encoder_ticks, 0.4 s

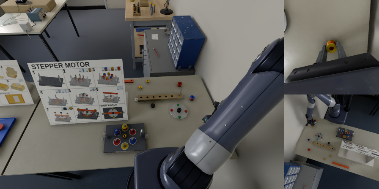R joints 48 47 109 0 24 -48, 295 -262 25, -1 1 -100, 0 -100 -1, 30. Torso joints 590. Base. Head -3 53. Camera 15 148 758, 60 -4 -80, -6 -100 0
2596,2578,3293,2047,2326,1499,30,590,0,0,2048,2008,2650

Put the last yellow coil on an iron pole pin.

2557,2482,3337,2048,2378,1537,20,590,0,0,2048,2009,2650
